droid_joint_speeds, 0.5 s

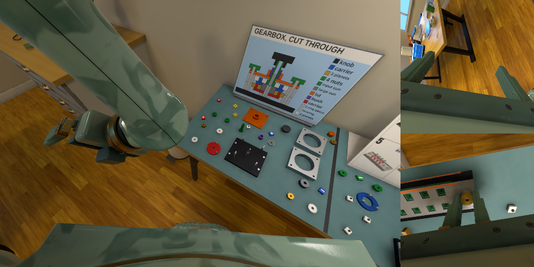R joints 114 139 -123 114 -135 87 162, 126 -578 802, 2 0 -100, 44 90 1, 20. L joints 152 -1 -134 138 156 -105 139, 291 242 1047, 3 85 -53, 20 -52 -83, 110. Torso joints 289. Base. Camera 157 3 1312, 56 3 -83, 5 -100 0

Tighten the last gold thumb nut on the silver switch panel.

[0.00, 0.00, 0.00, 0.01, -0.01, 0.00, 0.02, 0.68, 0.00, 0.00, 0.00, 0.00, 0.00, 0.00, 0.00, 0.00, 0.000, 0.000, 0.000, 0.000]
